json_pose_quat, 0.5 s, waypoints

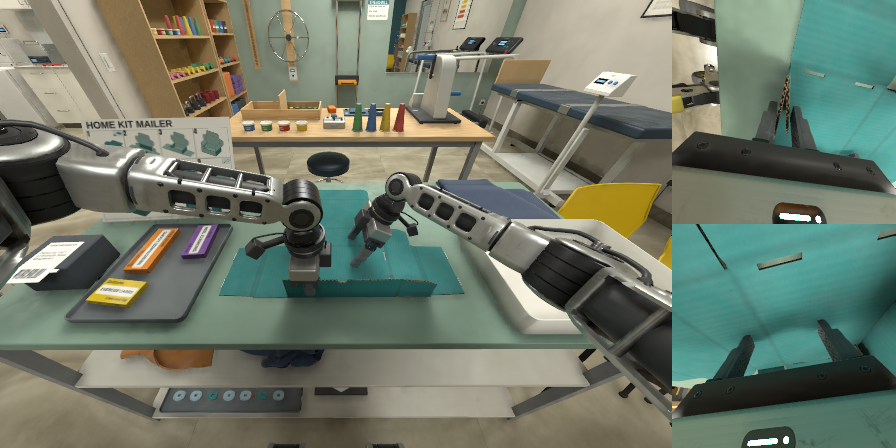R 538 -48 18, -1 47 -88, -100 -3 0, 89. L 404 53 49, 4 1 -100, 100 0 4, 20. Base. Head 0 40. Camera 123 0 449, 77 0 -64, 0 -100 0
{"right": {"position": [0.538, -0.048, 0.018], "rotation": [0.168, -0.695, 0.677, 0.172], "gripper": 0.089}, "left": {"position": [0.404, 0.053, 0.049], "rotation": [0.011, 0.706, 0.708, 0.015], "gripper": 0.020}, "base": [0.000, 0.000, 0.000], "head": [0.000, 0.699]}

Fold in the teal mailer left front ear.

{"right": {"position": [0.538, -0.049, 0.002], "rotation": [0.165, -0.693, 0.683, 0.164], "gripper": 0.088}, "left": {"position": [0.406, 0.054, 0.102], "rotation": [0.011, 0.707, 0.707, 0.013]}, "head": [-0.001, 0.699]}
